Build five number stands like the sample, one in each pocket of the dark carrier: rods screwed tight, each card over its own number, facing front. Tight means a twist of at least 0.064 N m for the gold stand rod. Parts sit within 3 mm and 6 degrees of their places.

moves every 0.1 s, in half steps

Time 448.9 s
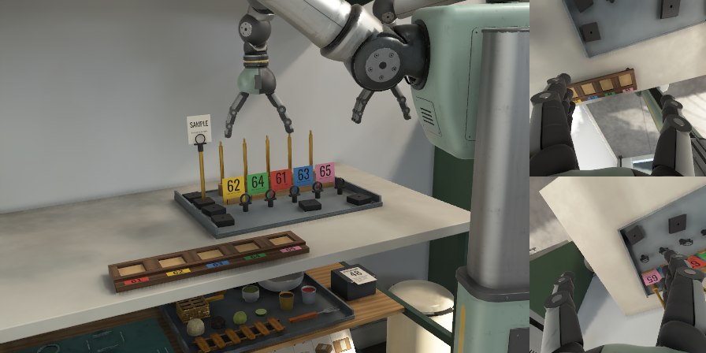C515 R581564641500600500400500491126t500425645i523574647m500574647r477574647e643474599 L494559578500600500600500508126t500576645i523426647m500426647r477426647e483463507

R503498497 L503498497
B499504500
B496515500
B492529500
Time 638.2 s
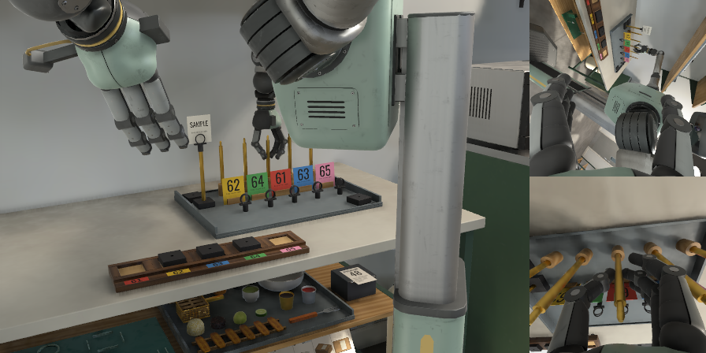C515 R498599682500600500591500541007t500486646i523524646m500510644r477524646e548506634 L467514414516547587491413549126t500576645i523426647m500426647r477426647e541461364

Rt500500499
Rt500510497
Rt500519494
hold
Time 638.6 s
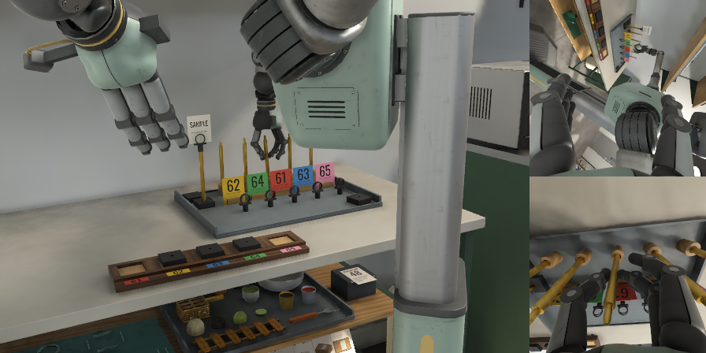C515 R498599682500600500591500541006t500483647i523524646m500506643r477524646e548506634 L467514414516547587491413549126t500576645i523426647m500426647r477426647e541461364

hold
Rt500515495m500482490
hold
hold
hold
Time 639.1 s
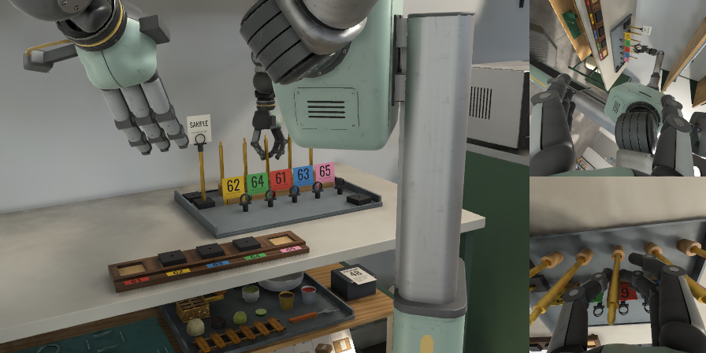C515 R498599682500600500591500541006t500485647i523524646m500508643r477524646e548506634 L467514414516547587491413549126t500576645i523426647m500426647r477426647e541461364

Rt500512495m500483491
Rt500519491
Rt500526486
Rt500530483
Rt500528484m500481490
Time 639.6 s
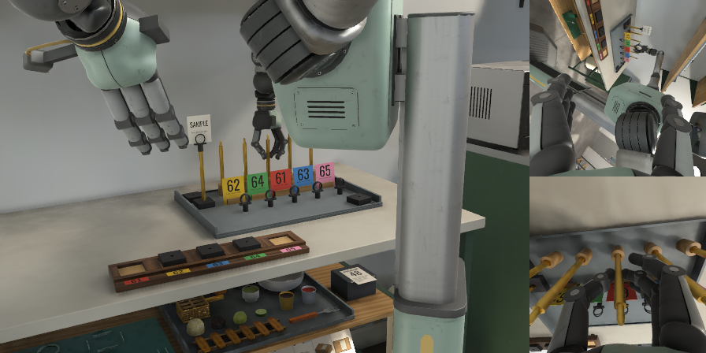C515 R498599682500600500591500541005t500490644i523524646m500513644r477524646e548506634 L467514414516547587491413549126t500576645i523426647m500426647r477426647e541461364

Rt500525486m500477489
hold
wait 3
Rt500506496m500495498
Rt500484499m500510499
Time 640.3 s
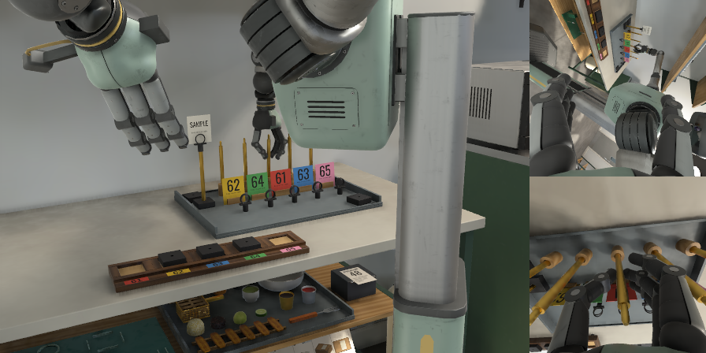C515 R498599682501600500591499541007t500490644i523524646m500515644r477524646e548506634 L467514414516547587491413549126t500576645i523426647m500426647r477426647e541461364

Rt500486498m500509499
Rt500486497m500509498
Rt500494500m500502501
Rt500500502m500497503
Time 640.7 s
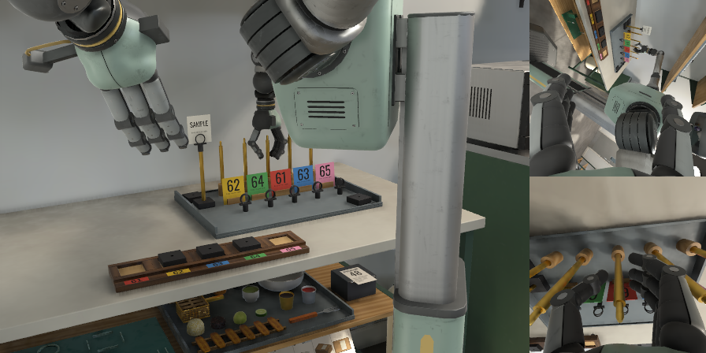C515 R498599682500600500591500541029t500477642i523524646m500523644r477524646e548506634 L467514414516547587491413549126t500576645i523426647m500426647r477426647e541461364

Rt500503503m500494503
Rm500496502
Rm500497501
hold
Rt500501500
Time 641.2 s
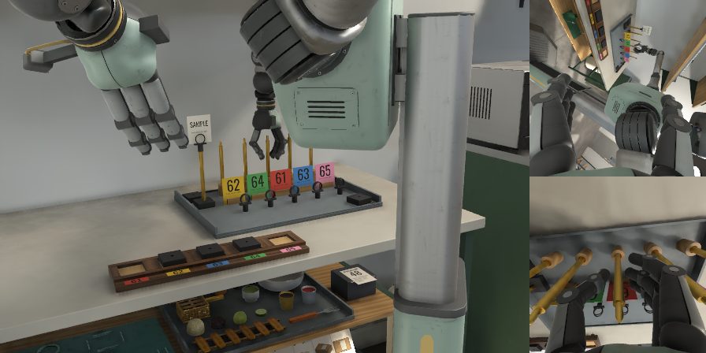C515 R498599682500600500591500541020t500480645i523524646m500518647r477524646e548506634 L467514414516547587491413549126t500576645i523426647m500426647r477426647e541461364

hold
Rt500508500m500492500
Rt500510500m500482493
Rm500482493
Rt500507500m500483492
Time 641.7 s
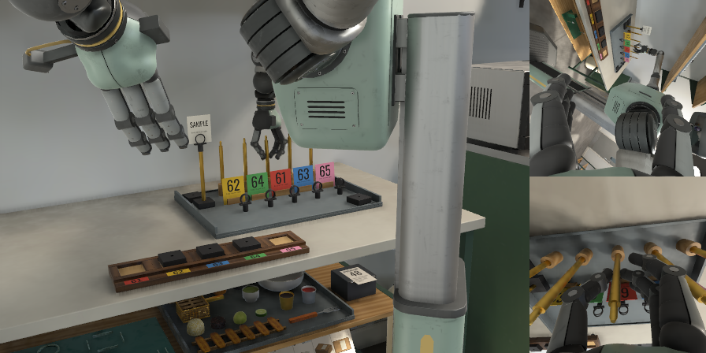C515 R498599682500600500591500541007t500485646i523524646m500510645r477524646e548506634 L467514414516547587491413549126t500576645i523426647m500426647r477426647e541461364

Rt500512498m500483491
Rt500517496
Rt500522493
Rt500524490
Rt500524488
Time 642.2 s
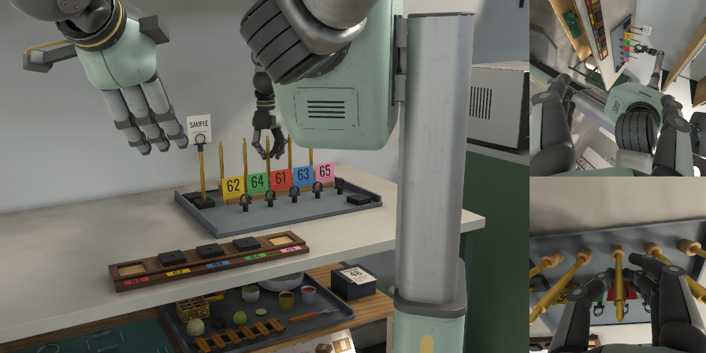C515 R498599682500600500591500541006t500490646i523524646m500514646r477524646e548506634 L467514414516547587491413549126t500576645i523426647m500426647r477426647e541461364

Rt500522486
hold
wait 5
R504496498
hold
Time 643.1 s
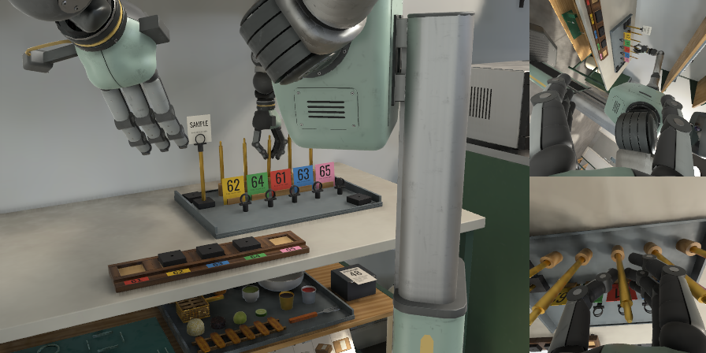C515 R498599682501600500591500541006t500493644i523524646m500516646r477524646e548506634 L467514414516547587491413549126t500576645i523426647m500426647r477426647e541461364

hold
Rt500489500m500500499
Rt500485499m500504500
Rt500487497m500506500
R499496498t500487498m500505501
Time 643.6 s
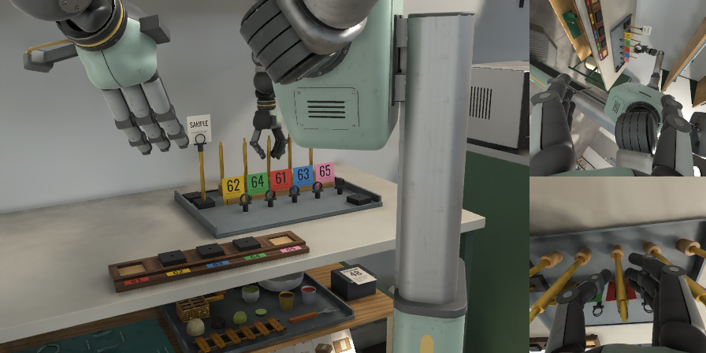C515 R499599682500600500591500541021t500481643i523524646m500520646r477524646e549506634 L467514414516547587491413549126t500576645i523426647m500426647r477426647e541461364

Rt500496501m500500501
Rt500501502
hold
Rt500503501m500498500
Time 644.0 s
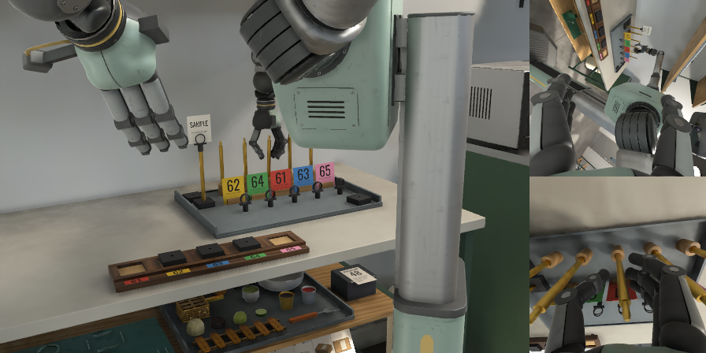C515 R498599682500600500591500541021t500479644i523524646m500519647r477524646e548506634 L467514414516547587491413549126t500576645i523426647m500426647r477426647e541461364

Rm500499500
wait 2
Rt500507500m500492500
Rm500482493
Rm500482493
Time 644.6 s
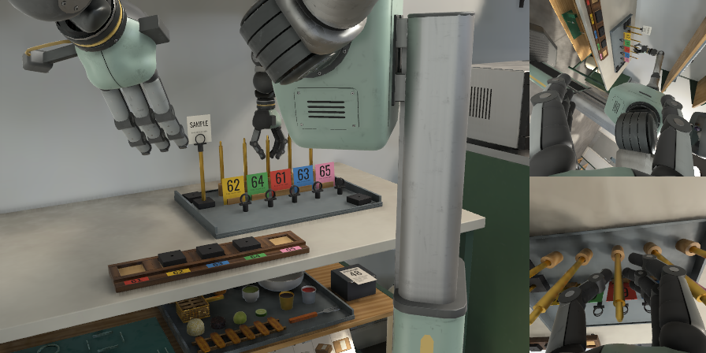C515 R498599682500600500591500541010t500484645i523524646m500511646r477524646e548506634 L467514414516547587491413549126t500576645i523426647m500426647r477426647e541461364

Rt500504500m500483492
Rt500507499m500483491
Rt500511498
Rt500515497
Rt500518495
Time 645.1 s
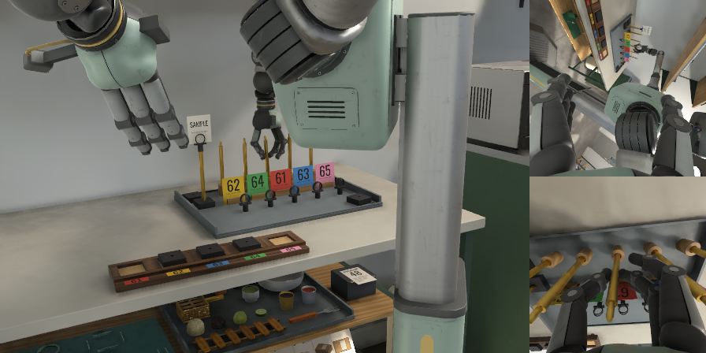C515 R498599682500600500591500541006t500484646i523524646m500508644r477524646e548506634 L467514414516547587491413549126t500576645i523426647m500426647r477426647e541461364

Rt500521493
Rt500521491
hold
hold
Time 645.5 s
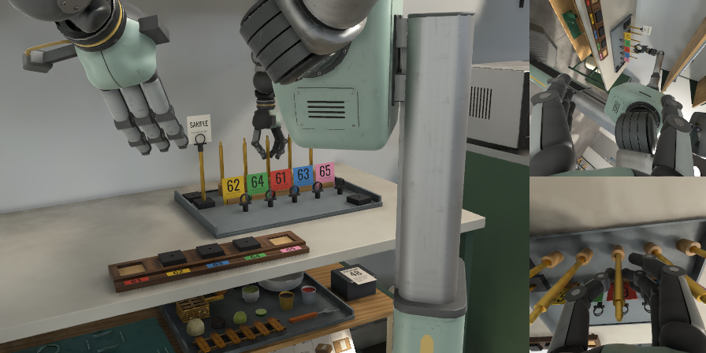C515 R498599682500600500591500541006t500489646i523524646m500512645r477524646e548506634 L467514414516547587491413549126t500576645i523426647m500426647r477426647e541461364

hold
hold
R504500498
hold
hold
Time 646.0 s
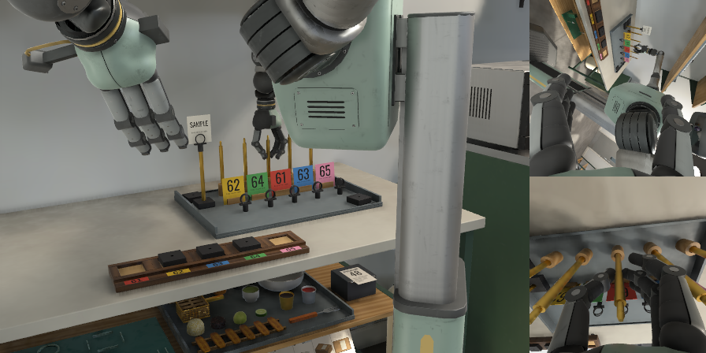C515 R498599682500600500591500541006t500489646i523524646m500513645r477524646e548506634 L467514414516547587491413549126t500576645i523426647m500426647r477426647e541461364

L504498498
R502492499e498488501 L504490498e499492498
R502480499e498476501 L502480499e499482498
R501474497e500474500 L501476497e498476501
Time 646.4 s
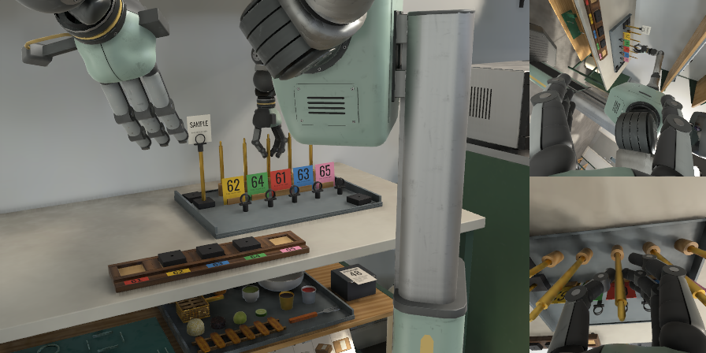C515 R498597683500600500591500541006t500489646i523524646m500513645r477524646e548503634 L467512414516547587491413549126t500576645i523426647m500426647r477426647e541459364

R503482497 L503486497
hold
hold
hold
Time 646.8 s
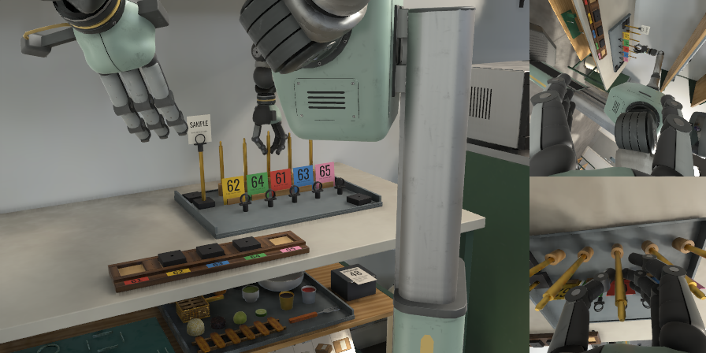C515 R499595682500600500591500541006t500489646i523524646m500513645r477524646e549502634 L467510414516547587491413549126t500576645i523426647m500426647r477426647e541457364

hold
R501492497
R501488497
R501482497
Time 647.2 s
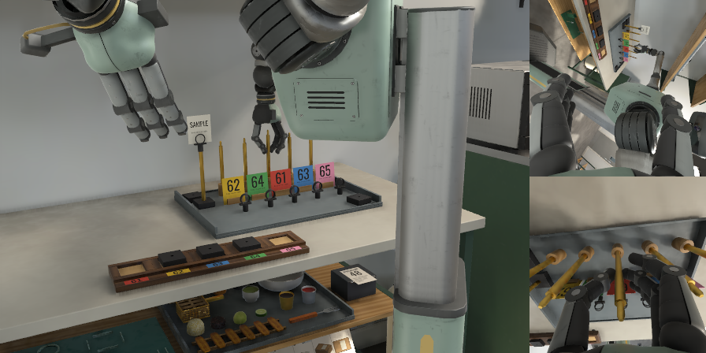C515 R498594682500600500591500541006t500489646i523524646m500513645r477524646e549502634 L467510414516547587491413549126t500576645i523426647m500426647r477426647e541457364

R501478497
R502478499
R504480498498498501500
R504474494500496504500
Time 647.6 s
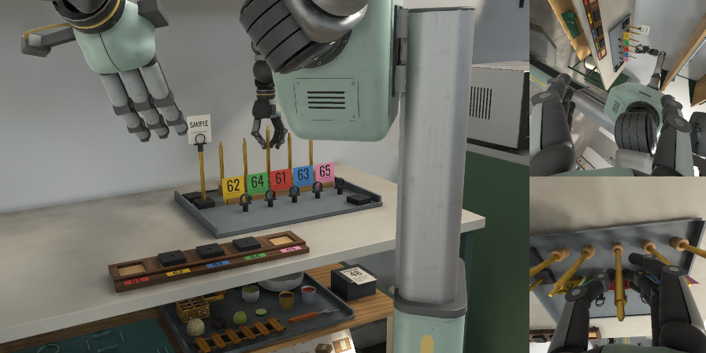C515 R498590682500600499591500542006t500489646i523524646m500513645r477524646e549501634 L467510414516547587491413549126t500576645i523426647m500426647r477426647e541457364

R506466489501496508500
R510460474505492515500
R513456459508488523500
R516454452508486529500
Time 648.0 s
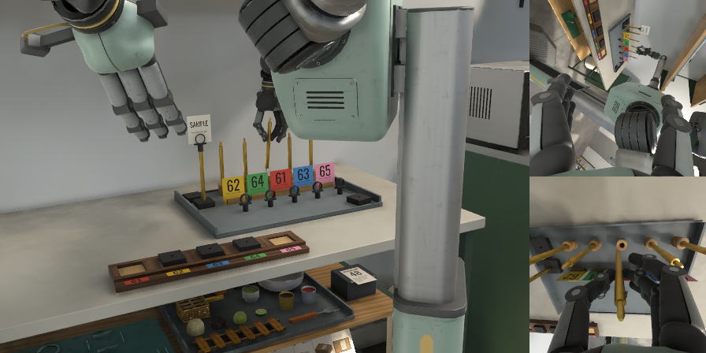C515 R500583678489599503588508548006t500489646i523524646m500513645r477524646e565498632 L467510414516547587491413549126t500576645i523426647m500426647r477426647e541457364

R515456450508486527500
R511466445507482521500
R505480443506478513500
R502492440504476505500
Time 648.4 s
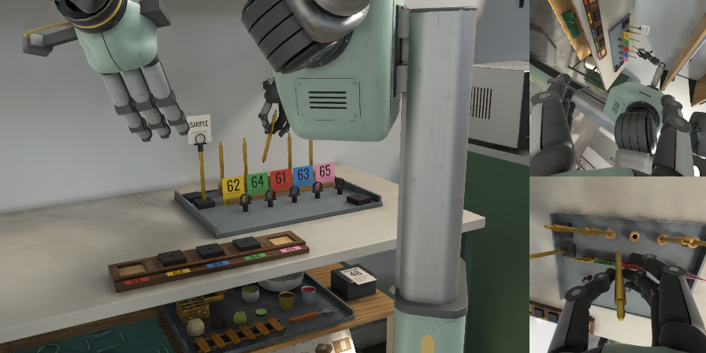C515 R502576666474596506578518560006t500489646i523524646m500513645r477524646e583496625 L468510414516547587491413549126t500576645i523426647m500426647r477426647e541457364

R503498437504474500500
R502500436505472498500
R504500435507474497500
R504500435507474497500
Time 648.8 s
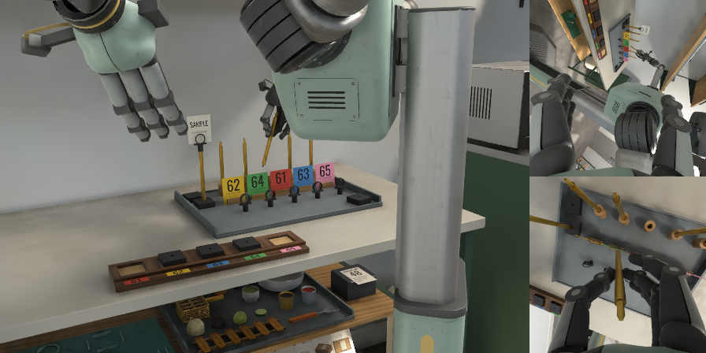C515 R502576652474596506565513575006t500489646i523524646m500513645r477524646e588495623 L467510414516547587491413549126t500576645i523426647m500426647r477426647e541457364

R503500437505474498500
R503500446504478498500
R503500457504482498500e507506495
R502500471504488498500
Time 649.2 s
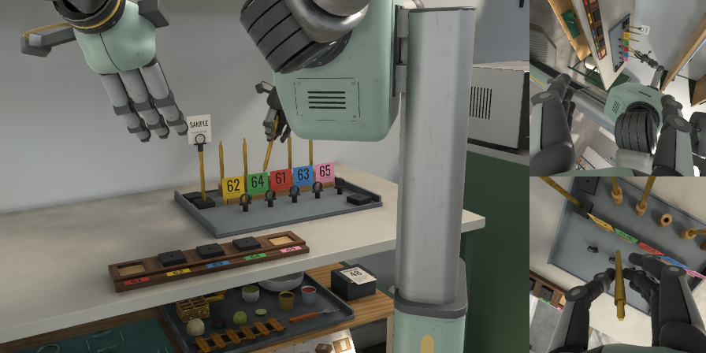C515 R502576641475597505552509585006t500489646i523524646m500513645r477524646e591495621 L467510414516547587491413549126t500576645i523426647m500426647r477426647e541457364

R501500482502492499500
R502500490
hold
hold
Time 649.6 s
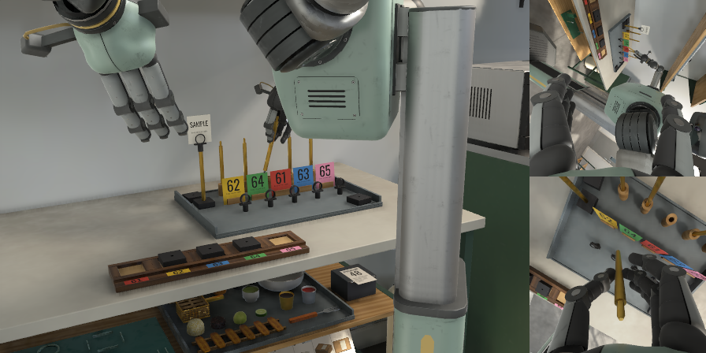C515 R502576638475597505549508587006t500489646i523524646m500513645r477524646e591495621 L467510414516547587491413549126t500576645i523426647m500426647r477426647e541457364

hold
hold
R500500500
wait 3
R499498498
R494500496500498500500
R486502489500494500500
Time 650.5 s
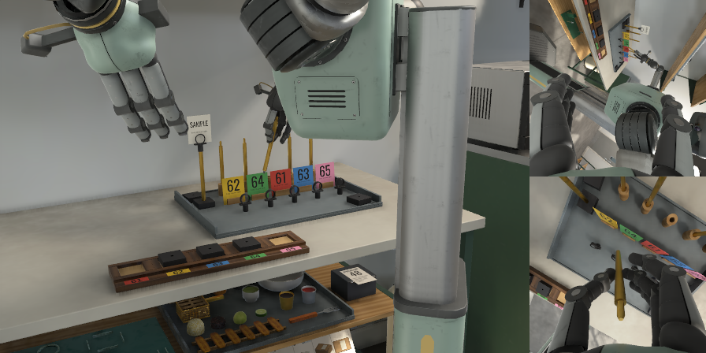C515 R502576638475597505549508587006t500489646i523524646m500513645r477524646e591495621 L467510414516547587491413549126t500576645i523426647m500426647r477426647e541457364

R477504482499490498500
R468506472499486498500
R461508465499482498500
R453508457498480496500
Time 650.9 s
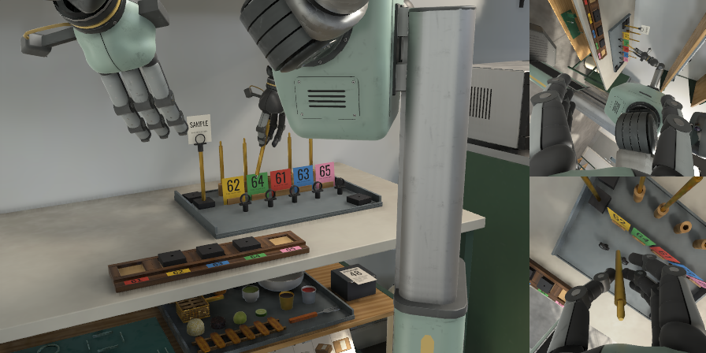C515 R495578633476597502540508591006t500489646i523524646m500513645r477524646e584495625 L467510414516547587491413549126t500576645i523426647m500426647r477426647e541457364

R446508447498476496500
R442510438498472496500
R442512432498470496500
R440512424498466496500
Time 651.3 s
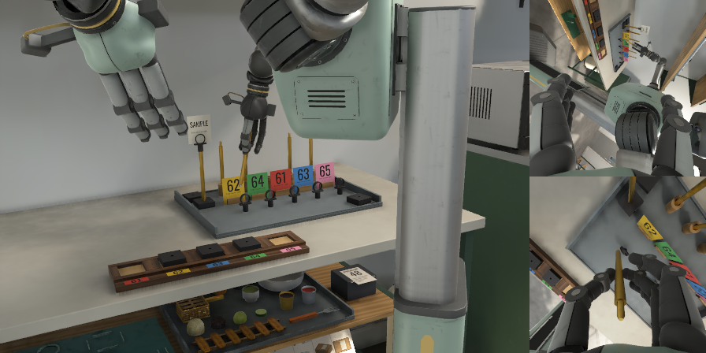C515 R483581620479598496521508597006t500489646i523524646m500513645r477524646e569497631 L467510414516547587491413549126t500576645i523426647m500426647r477426647e541457364

R444510418500464496500
R445510410500462496500e398506517 Le502500499
R450510406502462495500
R454506405502462495500
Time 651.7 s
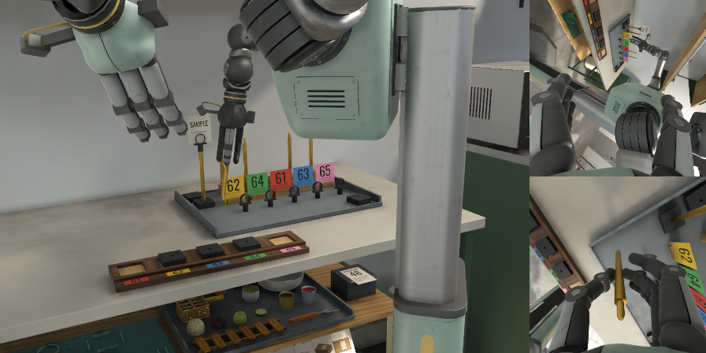C515 R470583601485598492494507600006t500489646i523524646m500513645r477524646e548499634 L467510414516547587491413549126t500576645i523426647m500426647r477426647e541457364

R463508401502460495500e391500496
R469508400505458496500
R477508403505460496500
R483508402505460496500e392498473
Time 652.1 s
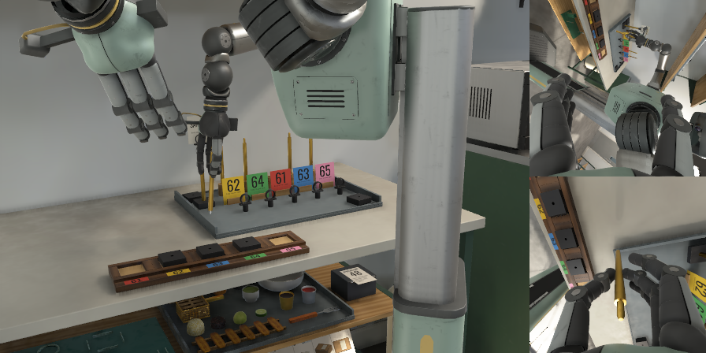C515 R463585580491599491464505593006t500489646i523524646m500513645r477524646e524499632 L467510414516547587491413549126t500576645i523426647m500426647r477426647e541457364

R488506407505460496500
R494504413505462496500
R500504421505464496500e414494459
R503504429505466498500
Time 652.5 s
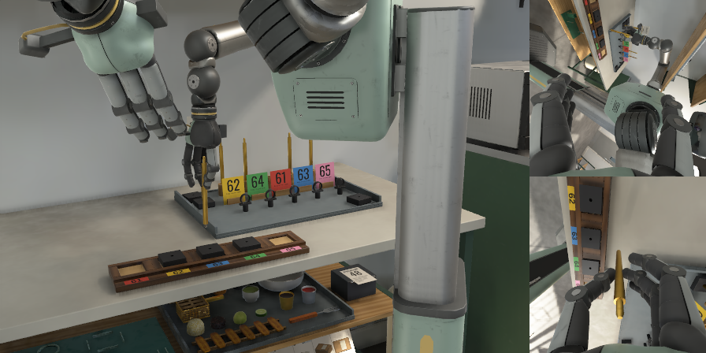C515 R461587561497600493439504579006t500490646i523524646m500513646r477524646e504498624 L467510414516547587491413549126t500576645i523426647m500426647r477426647e541457364

R506504434506468499500
R510506443505472498500e435496457
R511502449505476498500
R510502458504478498500
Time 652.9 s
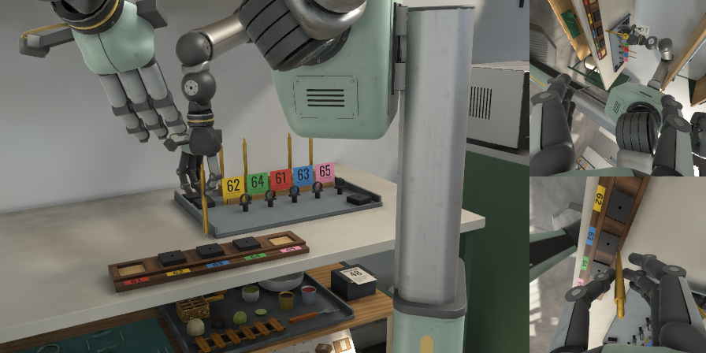C515 R462588548500600498424501565006t500490645i523524646m500513646r477524646e489497614 L467510414516547587491413549126t500576645i523426647m500426647r477426647e541456364

R510502467503482501500
R508500474503486501500
R508500483502490499500e479492481
R507500490
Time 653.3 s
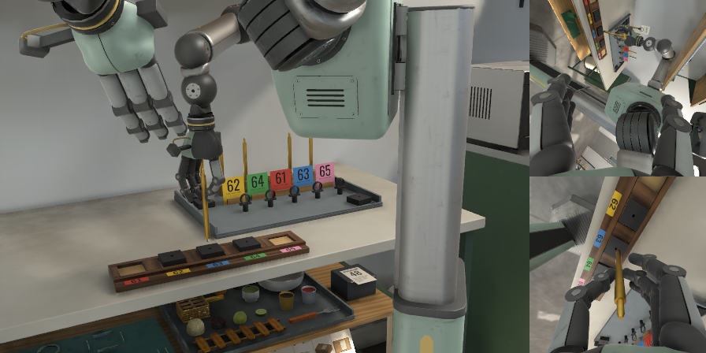C515 R464589542500600500417500556006t500490645i523524646m500513646r477524646e483497609 L467510414516547587491413549126t500576645i523426647m500426647r477426647e541456364

R505500496500498500500
R503498501
hold
hold
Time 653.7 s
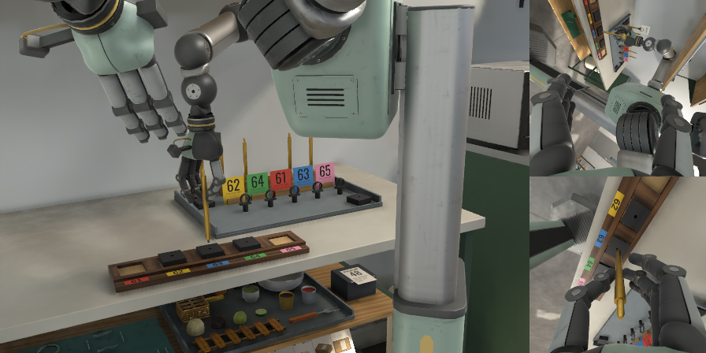C515 R464589541500600500416500555006t500490645i523524646m500513646r477524646e483496608 L467510414516547587491413549126t500576645i523426647m500426647r477426647e541456364

hold
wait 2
R505500502
hold
hold
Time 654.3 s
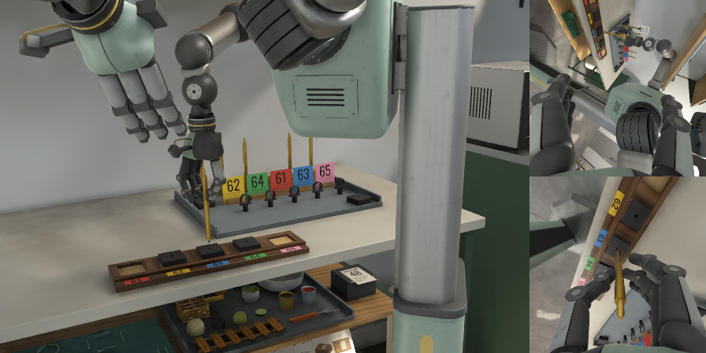C515 R464589542500600500416500555006t500490645i523524646m500513646r477524646e483497608 L467510414516547587491413549126t500576645i523426647m500426647r477426647e541456364

hold
hold
R503500501e496486495 Le498500501
R503506501 Le499508498
R504510500e495488493
